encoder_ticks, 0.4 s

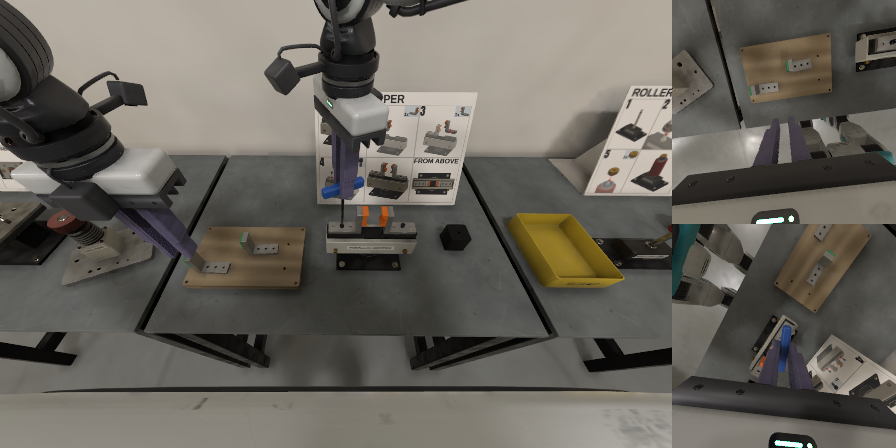R joints 127 8 -118 86 -50 75 128, 452 -14 1078, 0 0 -100, 91 41 0, 15. L joints 99 63 -80 129 -75 102 -113, 334 247 1058, 0 0 -100, -1 -100 0, 16. Torso joints 399. Base. Head 0 52. Camera 145 0 1360, 62 0 -79, 0 -100 0
3494,2141,700,3022,1478,2900,3505,15,3178,2769,1139,3515,1196,3204,761,16,399,0,0,2048,2047,2640

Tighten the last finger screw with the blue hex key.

3488,2167,740,3062,1449,2918,3348,5,3178,2769,1139,3516,1196,3204,762,16,399,0,0,2048,2047,2638
